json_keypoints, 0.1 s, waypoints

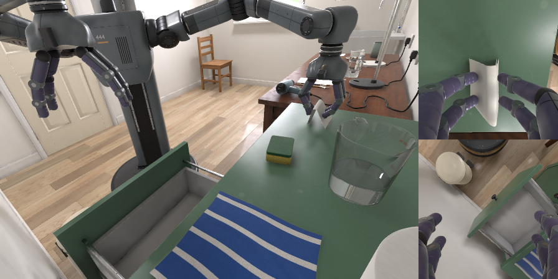R 678 39 1008, 0 0 -100, 0 100 0, 151, tips 22 -87 176, 22 87 176, -22 87 176, -22 -87 176. L 572 718 847, 0 0 -100, -73 -68 0, 31, tips 22 24 176, 22 -26 176, -22 -26 176, -22 28 176. Camera 1178 256 1160, -85 10 -52, 16 98 -8
{"right": {"points": [677.6, 39.0, 1127.6, 677.6, -46.7, 1007.6, 677.6, 124.6, 1007.6], "thumb": [22.1, -87.4, 176.0], "index": [22.1, 87.2, 176.1], "middle": [-22.1, 87.2, 176.1], "ring": [-22.1, -87.2, 176.1]}, "left": {"points": [571.7, 717.9, 966.7, 553.5, 700.8, 846.6, 590.8, 735.4, 846.8], "thumb": [22.0, 24.0, 176.2], "index": [22.1, -26.1, 176.2], "middle": [-22.1, -25.6, 176.0], "ring": [-22.1, 28.2, 175.6]}}

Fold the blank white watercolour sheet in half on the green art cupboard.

{"right": {"points": [677.7, 39.0, 1127.8, 677.7, -46.6, 1007.8, 677.6, 124.7, 1007.8]}, "left": {"points": [571.6, 718.4, 967.9, 558.2, 705.9, 847.8, 585.8, 731.2, 848.0], "thumb": [22.0, 16.3, 176.4], "index": [22.1, -19.0, 176.3], "middle": [-22.1, -19.5, 176.1], "ring": [-22.1, 23.3, 176.6]}}
